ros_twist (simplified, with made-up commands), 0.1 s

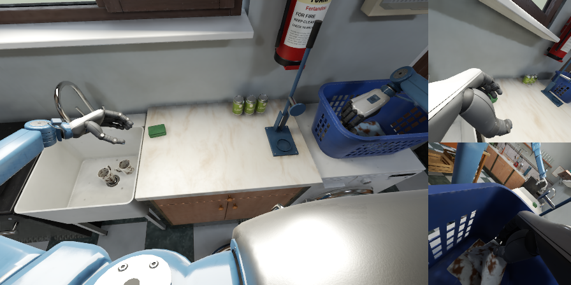R 694 -592 1020, 1 1 -100, -27 96 0, 0, tips 21 60 177, 30 82 177, 5 79 179, -18 75 173, -39 78 155. L 673 532 1119, -15 -80 -58, -98 18 1, 75, tips 22 -18 176, 30 -115 178, 5 -115 178, -18 -116 173, -39 -119 155. Camera 122 185 1791, 56 -5 -82, -9 -100 0

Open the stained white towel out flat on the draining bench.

right_twist: {linear: {x: -0.005, y: -0.001, z: -0.001}, angular: {x: 0.00, y: 0.00, z: 0.00}}
right_gripper: {position: 0.000}
right_thumb: {thumb_x: 0.000, thumb_y: 0.000, thumb_z: 0.000}
right_index: {index_x: 0.000, index_y: 0.000, index_z: 0.000}
right_middle: {middle_x: 0.000, middle_y: 0.000, middle_z: 0.000}
right_ring: {ring_x: 0.000, ring_y: 0.000, ring_z: 0.000}
right_little: {little_x: 0.000, little_y: 0.000, little_z: 0.000}
left_twist: {linear: {x: 0.000, y: 0.000, z: 0.000}, angular: {x: 0.00, y: 0.00, z: 0.00}}
left_gripper: {position: 0.076}
left_thumb: {thumb_x: 0.000, thumb_y: 0.000, thumb_z: 0.000}
left_index: {index_x: 0.000, index_y: 0.000, index_z: 0.000}
left_middle: {middle_x: 0.000, middle_y: 0.000, middle_z: 0.000}
left_ring: {ring_x: 0.000, ring_y: 0.000, ring_z: 0.000}
left_little: {little_x: 0.000, little_y: 0.000, little_z: 0.000}
